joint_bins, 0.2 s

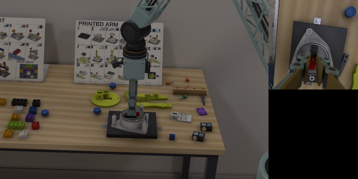R joints 33 30 119 -1 30 147, 572 -361 891, 1 -2 -100, 0 -100 2, 14. Torso joints 42. Base. Camera 579 1164 1813, -1 -88 -48, -100 -1 4

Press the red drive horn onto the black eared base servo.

128 126 127 128 130 128 0 128 128 128 128
